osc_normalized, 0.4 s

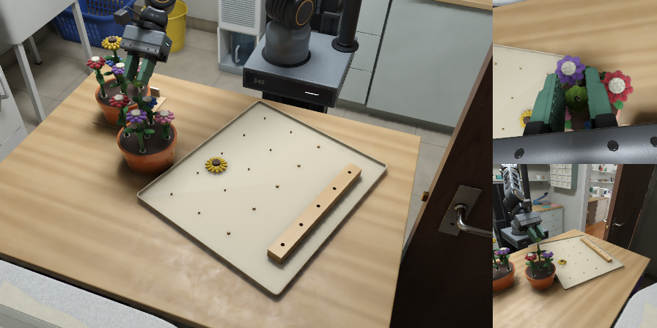R 618 -196 256, 78 1 -63, 1 -100 0, 24. Base. Camera 1383 331 898, -66 -23 -71, -34 94 2

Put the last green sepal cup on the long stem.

[0.004, -0.002, -0.048, -0.012, 0.008, 0.000, 0.60, 0.000, 0.000, 0.000]
